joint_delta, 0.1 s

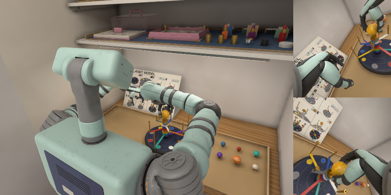R joints 94 20 -71 87 101 -130 153, 505 41 190, 1 0 -100, 90 -43 0, 37, tips 13 13 104, 20 62 105, 5 63 105. L joints 47 51 -14 99 102 -101 40, 531 237 195, -9 -15 -98, -87 50 0, 32, tips 13 -9 105, 13 -69 105, 5 -36 63. Torso joints 300. Base. Camera -220 -345 737, 72 50 -48, 54 -84 -6

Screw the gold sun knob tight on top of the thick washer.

R500500500500502499499505t500497500i500503500m500503500 L500500500499500500499500t500500500i500500500m500500500 B500500500
